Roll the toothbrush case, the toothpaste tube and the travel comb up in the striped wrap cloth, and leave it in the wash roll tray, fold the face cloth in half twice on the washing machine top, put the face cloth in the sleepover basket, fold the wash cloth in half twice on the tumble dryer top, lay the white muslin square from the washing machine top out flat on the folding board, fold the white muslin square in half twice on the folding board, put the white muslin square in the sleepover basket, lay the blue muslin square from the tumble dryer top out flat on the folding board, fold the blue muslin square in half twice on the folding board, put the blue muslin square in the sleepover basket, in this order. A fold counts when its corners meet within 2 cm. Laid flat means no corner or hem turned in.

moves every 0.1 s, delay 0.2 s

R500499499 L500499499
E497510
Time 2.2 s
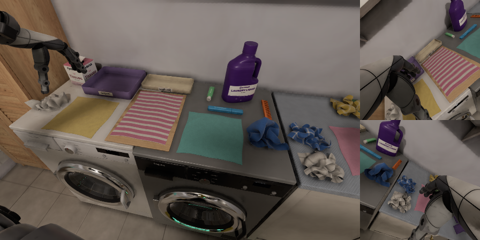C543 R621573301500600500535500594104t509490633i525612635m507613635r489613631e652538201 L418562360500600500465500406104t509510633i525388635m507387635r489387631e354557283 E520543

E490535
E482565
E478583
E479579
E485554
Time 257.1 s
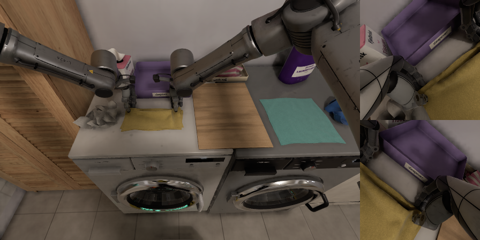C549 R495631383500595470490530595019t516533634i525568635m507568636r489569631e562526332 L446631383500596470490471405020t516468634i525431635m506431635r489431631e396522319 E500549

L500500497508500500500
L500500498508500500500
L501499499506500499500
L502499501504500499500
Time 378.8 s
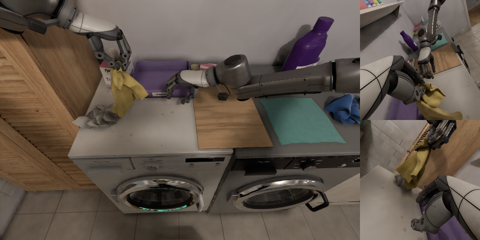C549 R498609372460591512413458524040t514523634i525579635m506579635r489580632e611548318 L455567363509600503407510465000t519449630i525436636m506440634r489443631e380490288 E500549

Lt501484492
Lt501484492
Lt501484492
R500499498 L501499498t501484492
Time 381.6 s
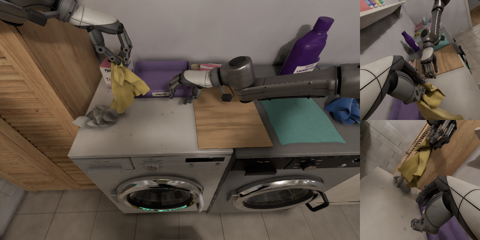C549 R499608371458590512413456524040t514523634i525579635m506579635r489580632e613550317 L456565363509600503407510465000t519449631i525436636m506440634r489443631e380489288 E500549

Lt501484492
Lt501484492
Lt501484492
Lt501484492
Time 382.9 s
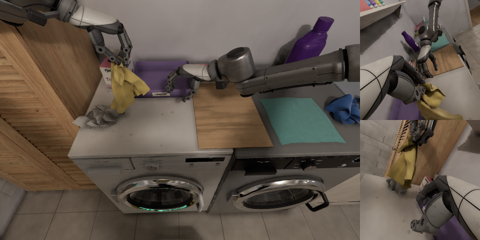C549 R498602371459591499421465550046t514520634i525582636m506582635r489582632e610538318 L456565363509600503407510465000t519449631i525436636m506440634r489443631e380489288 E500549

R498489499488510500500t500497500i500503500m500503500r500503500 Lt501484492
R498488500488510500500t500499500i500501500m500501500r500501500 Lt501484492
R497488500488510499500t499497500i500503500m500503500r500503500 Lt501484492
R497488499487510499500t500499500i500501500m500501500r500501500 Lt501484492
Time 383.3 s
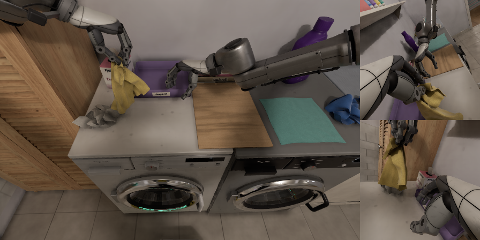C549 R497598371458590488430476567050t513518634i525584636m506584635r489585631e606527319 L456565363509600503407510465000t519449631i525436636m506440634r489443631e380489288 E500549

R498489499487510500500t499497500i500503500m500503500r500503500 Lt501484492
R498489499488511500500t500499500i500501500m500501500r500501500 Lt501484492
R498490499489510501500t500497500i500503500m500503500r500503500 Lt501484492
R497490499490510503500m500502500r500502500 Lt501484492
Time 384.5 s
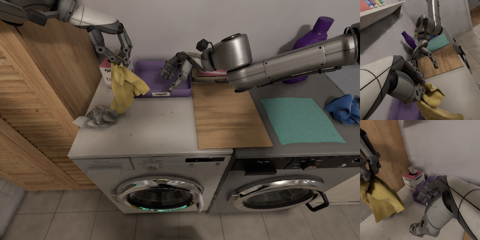C549 R489587370431569480471498596059t512513634i525589636m507589635r489589631e607526318 L456565363509600503407510465000t519449631i525436636m506440634r489443631e380490288 E500549

R490496497497511511500e503541502 Lt501484492
R487499496497510510500e496541503 Lt501484492
R479507496498506507500 Lt501484492
R473512497 Lt501484492
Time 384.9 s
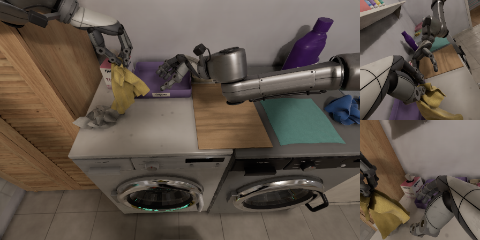C549 R485586370418557490487499599059t512513634i525589636m507589635r489589631e611544318 L456566363509600503407510465000t519449631i525436636m506440634r489443631e380490288 E500549

R480510498 Lt501484492
Lt501484492
Lt501484492
Lt501484492
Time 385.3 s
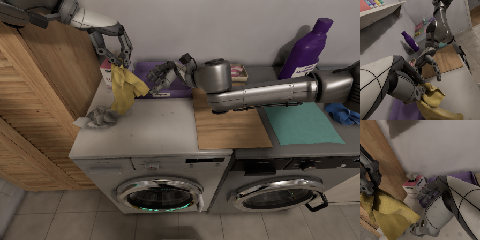C549 R476590370416553492491500600059t512513634i525589636m507589635r489589631e605556321 L456567363509600503407510465000t519449631i525436636m506440634r489443631e380490288 E500549

Lt501484492
Lt501484492
Lt501484492
Lt501484492
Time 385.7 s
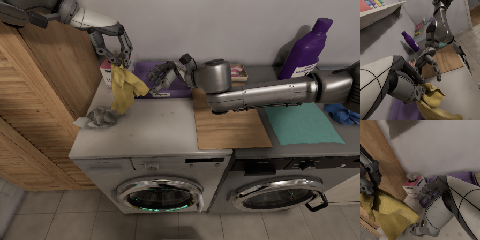C549 R476590370416553492491500600059t512513634i525589636m507589635r489589631e605556321 L456566363509600503407510465000t519449631i525436636m506440634r489443631e380490288 E500549

R501499499 Lt501484492
Lt501484492
Lt501484492
Lt501484492
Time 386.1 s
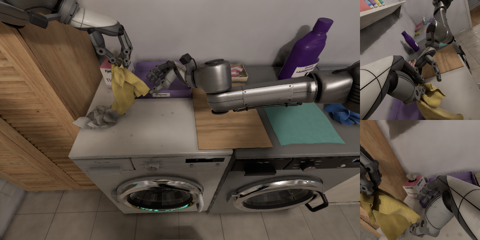C549 R476590370416553492491500600059t512513634i525589636m507589635r489589631e605556321 L456566363509600503407510465000t519449631i525436636m506440634r489443631e380490288 E500549

Lt501484492
R498501499t501503500i500497500m500497500r500497500 Lt501484492
R491505498t500502500i500499500m500499500r500495500 Lt501484492
R486508497t501509499i500496499m500498499r500494500 Lt501484492
R485509496t500502500i500498500m500498500r500499500 Lt501484492
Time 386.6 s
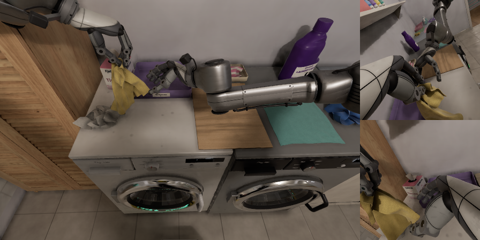C549 R476590370416553492491500600058t513514634i525588636m507588635r489589631e604556322 L456566363509600503407510465000t519449631i525436636m506440634r489443631e380490288 E500549

R488507497501501500500t501503500i500495500m500494500r500497500 Lt501484492
R494503498t500503500i500495500m500492500r500495500 Lt501484492
R499500498500500500500i500495500m500495500 Lt501484492
Rt501504500i500495500m500495500r500495500 Lt501484492
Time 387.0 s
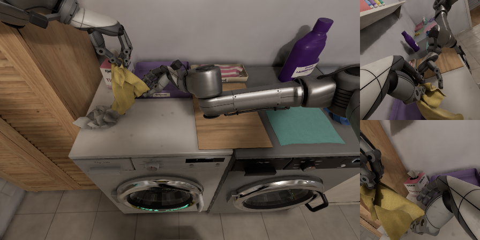C549 R470594369416553493491500600050t513518634i525584635m507585635r489584632e599561323 L456566363509600503407510465000t519449631i525436636m506440634r489443631e380490288 E500549

Ri500496500m500496500r500495500 Lt501484492
Rt500503500i500495500m500495500r500495500 Lt501484492
Rt501503500i500496500m500495500r500494500 Lt501484492
Rt501504500i500496500m500495500r500494500 Lt501484492
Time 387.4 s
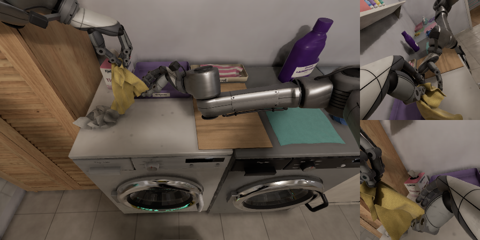C549 R469594369416553492491500600038t514523634i525577635m506577635r489577632e599562324 L456566363509600503407510465000t519449631i525436636m506440634r489443631e380490288 E500549

Ri500496500m500495500r500494500 Lt501484492
Rt501503500i500496500m500495500r500494500 Lt501484492
Rt501503500i500496500m500495500r500494500 Lt501484492
Rt501504500i500496500m500495500r500494500 Lt501484492
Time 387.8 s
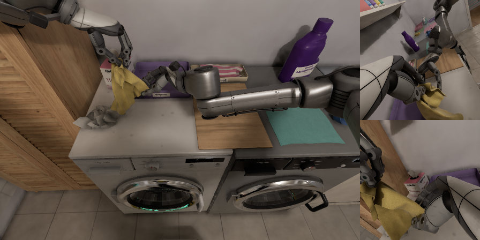C549 R469594369416553492491500600029t515527634i525572635m506571635r489570632e599562324 L456566363509600503407510465000t519449631i525436636m506440634r489443631e380490288 E500549

Ri500496500m500495500r500494500 Lt501484492
Rt501504500i500495500m500495500r500494500 Lt501484492
Rt501504500i500495500m500495500r500494500 Lt501484492
Rt501504500i500495500m500495500r500495500 Lt501484492
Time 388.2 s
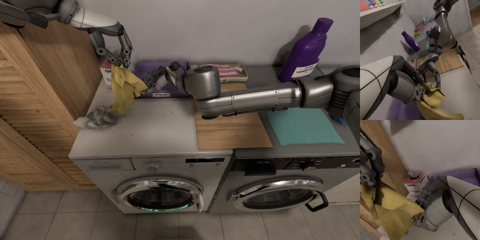C549 R469594369416553492491500600019t515531634i525567635m506564635r489562632e599562324 L456566363509600503407510465000t519449631i525436636m506440634r489443631e380490288 E500549

Rt501504500i500495500m500495500 Lt501484492
Rt501504500i500495500m500495500 Lt501484492
Rt501504501i500495500m500495500r500497500 Lt501484492
Rt501504501i500495500m500495500r500496500 Lt501484492
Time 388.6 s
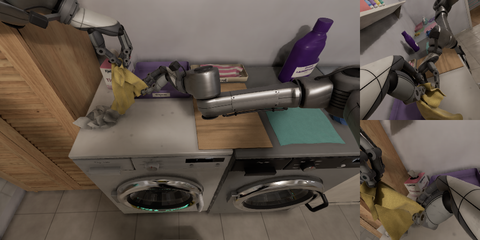C549 R469594369416553492491500600008t516535634i525561635m506558635r489556632e599562324 L456566363509600503407510465000t519449631i525436636m506440634r489443631e380490288 E500549

Rt501505501i500494500m500496500 Lt501484492
Rt501507500i500494499 Lt501484492
Rt501509499 Lt501484492
Rt501509498i499496499m500496498 Lt501484492
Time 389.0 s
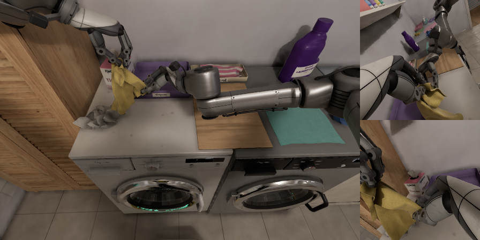C549 R469594369416553492491500600000t517539635i525556636m507553636r489552632e599562324 L456566363509600503407510465000t519449631i525436636m506440634r489443631e380490288 E500549

Rt502520493i497490496m499493496 Lt501484492
Rt504530487i495484493m499490494 Lt501484492
Rt504535485i495483492m499488494 Lt501484492
Rt504534485m499489494 Lt501484492
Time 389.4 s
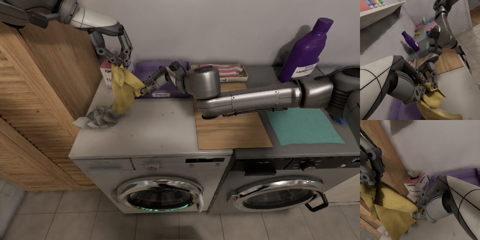C549 R469594369416553492491500600000t517540636i526553635m507554637r489551632e599562324 L456566363509600503407510465000t519449631i525436636m506440634r489443631e380490288 E500549

Rt504534485 Lt501484492
Rt504534485i496482492 Lt501484492
Rt504533485 Lt501484492
Rt504533485 Lt501484492
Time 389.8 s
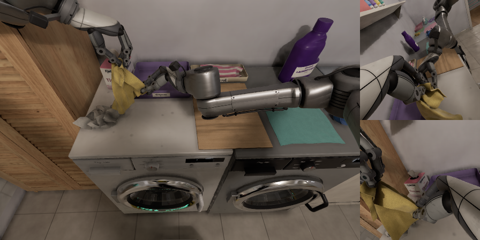C549 R469594369416553492491500600000t517541636i524554636m507554637r489551632e599562324 L456566363509600503407510465000t519449631i525436636m506440634r489443631e380490288 E500549

Rt504533485 Lt501484492
Rt504533485 Lt501484492
Rt504533485 Lt501484492
Rt504533485 Lt501484492
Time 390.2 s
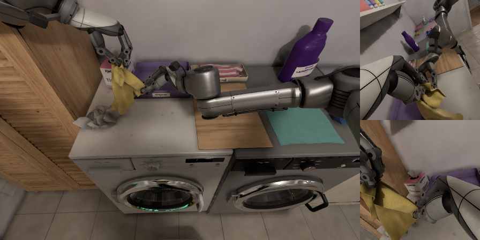C549 R469594369416553492491500600000t517542635i526553635m506554637r489551632e599562324 L456566363509600503407510465000t519449631i525436636m506440634r489443631e380490288 E500549

Rt504533485 Lt501484492
Rt504533485 Lt501484492
Rt504533485 Lt501484492
Rt504533485 Lt501484492
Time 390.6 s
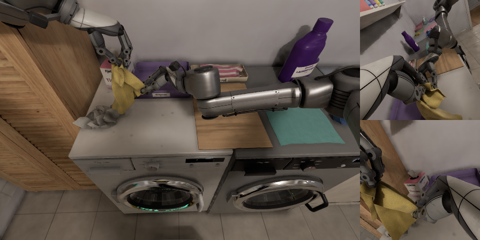C549 R469594369416553492491500600000t517542635i526553635m506554637r489551632e599562324 L456566363509600503407510465000t519449631i525436636m506440634r489443631e380490288 E500549

Rt504533485 Lt501484492
Rt504533485 Lt501484492
Rt504533485 Lt501484492
Rt504533485 Lt501484492
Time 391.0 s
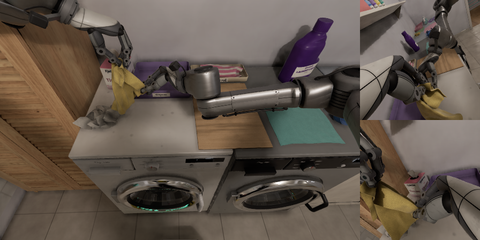C549 R469594369416553492491500600000t517542635i526553635m506554637r489551632e599562324 L456566363509600503407510465000t519449631i525436636m506440634r489443631e380490288 E500549

R501498498t504533485 L501499498t501484492
R506494494501500497500t504533485 L501499495500498500500t501484492
R511490490501500495500t504533485 L501500492500497500500t501484492e496502497
R514487487501500494500t504533485 L501499489501497500500t501484492e495503496
R514487486500500494500t504533485 L501499489501496500500t501484492e495503496
R513488487500499494500t504533485 L501500490500496500500t501484492e496501497
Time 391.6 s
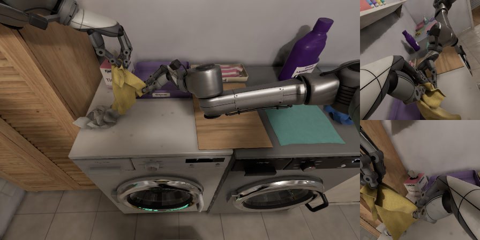C549 R472593367418556493491499600000t517542635i526553635m506554637r489551632e601557323 L456567362509600503408510463000t519449631i525436636m506440634r489443631e379490287 E500549

R513488488500499494500t504533485 L501500491499496500500t501484492e497501498
R513487489501499494500t504533485 L501500491500496500500t501484492e497501497
R511485488501499494500t504533485 L502500491500496500500t501484492e498501497
R510483488501499494500t504533485 L502500490500495500500t501484492e499499496
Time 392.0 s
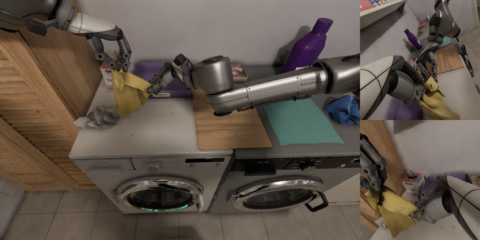C549 R477588362423563493491500600000t517542635i526553635m506554637r489551632e605546322 L456567358509600504410510457000t519449631i525436636m506440634r489443631e377490284 E500549

R509482489500498494500t504533485e501463495 L502499490500494500500t501484492e499498496
R508482489500498494500t504533485 L502500490500494500500t501484492e499497496
R509482489501498494500t504533485 L501500490500494500500t501484492e500496496
R509483489501498494500t504533485 L501501490500494501500t501484492e501496496
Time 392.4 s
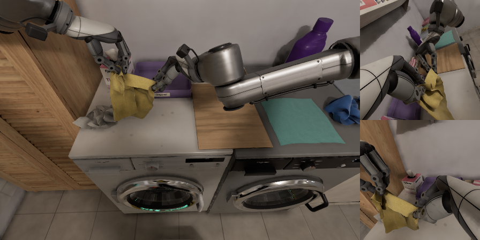C549 R482582357428569493489499599000t517542635i526553635m506554637r489551632e607532320 L457567355509599505414510451000t519449631i525436636m506440634r489443631e375489281 E500549

R509482490501499494500t504533485 L502500491500494501500t501484492
R509482489500499494500t504533485 L502500491500494500500t501484492
R509483490500498494500t504533485 L502499491500494500500t501484492
R506489493500499496500t504533485 Lt501484492e502497499
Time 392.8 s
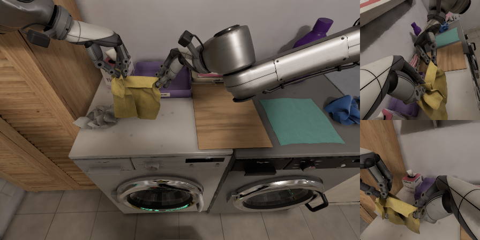C549 R485575353434575492487499599000t517542635i526553635m506554637r489551632e607519316 L457568351508600505418510443000t519449631i525436636m506440634r489443631e376487279 E500549

Rt504533485 Lt501484492
Rt504533485 L500500500t501484492
Rt504533485 Lt501484492
Rt504533485 Lt501484492
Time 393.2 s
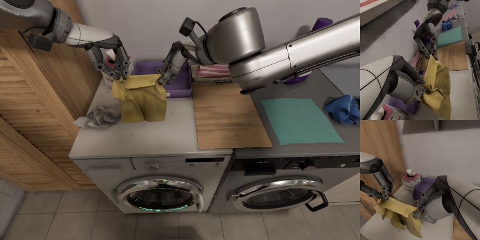C548 R488570351439578491486500599000t517542635i526553635m506554637r489551632e608511313 L457568350508600506421510439000t519449631i525436636m506440634r489443631e376485277 E500549

Rt504533485 Lt501484492
Rt504533485 Lt501484492
Rt504533485 Lt501484492
R501499499t504533485 Lt501484492
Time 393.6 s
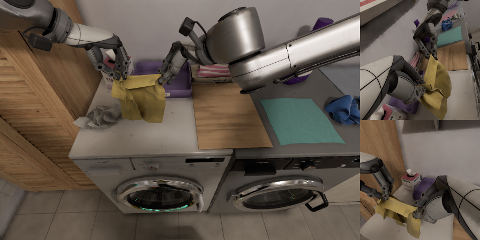C549 R488571351439579491486500599000t517542635i526553635m506554637r489551632e607511313 L457568349508600506421510439000t519449631i525436636m506440634r489443631e376485277 E500549

Rt504533485 Lt501484492
Rt504533485 Lt501484492
Rt504533485 Lt501484492
Rt504533485 Lt501484492
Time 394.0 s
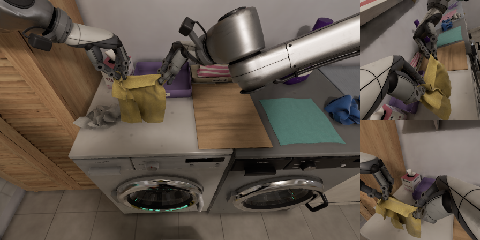C549 R488571351439579491486500599000t517542635i526553635m506554637r489551632e608511313 L457568349508600506421510439000t519449631i525436636m506440634r489443631e376485277 E500549

Rt504533485 Lt501484492
Rt504533485 Lt501484492
Rt504533485 Lt501484492
Rt504533485 Lt501484492
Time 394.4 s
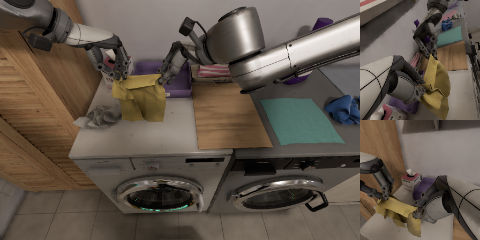C549 R488571351439579491486500599000t517542635i526553635m506554637r489551632e608511313 L457568349508600506421510439000t519449631i525436636m506440634r489443631e376485277 E500549

Rt504533485 Lt501484492
Rt504533485 Lt501484492
Rt504533485 Lt501484492
Rt504533485 Lt501484492
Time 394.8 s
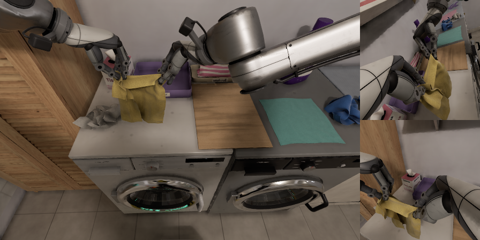C549 R488571351439579491486500599000t517542635i526553635m506554637r489551632e608511313 L457568349508600506421510439000t519449631i525436636m506440634r489443631e376485277 E500549

Rt504533485 Lt501484492
Rt504533485 Lt501484492
Rt504533485 Lt501484492
Rt504533485 Lt501484492
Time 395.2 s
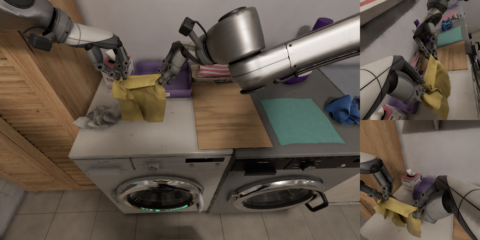C549 R488571351439579491486500599000t517542635i526553635m506554637r489551632e608511313 L457568349508600506421510439000t519449631i525436636m506440634r489443631e376485277 E500549

Rt504533485 Lt501484492
R501499500t504533485 L501499500t501484492
R501497509501500499500t504533485 L501499509500502500500t501484492
R500496521t504533485 L501499521500505500500t501484492e496520521
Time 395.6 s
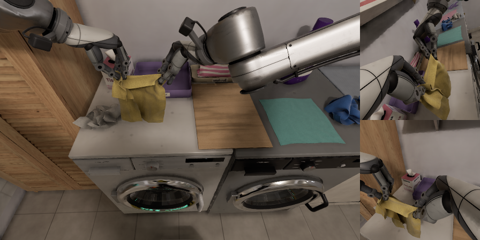C549 R488571351439579491486500599000t517542635i526553635m506554637r489551632e608511313 L457568349508600506421510439000t519449631i525436636m506440634r489443631e376485277 E500549

R499496528500500498500t504533485 L501499528500507500500t501484492e495526526
R499496529500500498500t504533485 L500499529500508500500t501484492e498525525
R500495527501500498500t504533485 L500497527500508500500t501484492e502521523
R501495526t504533485 L500496526501507500500t501484492
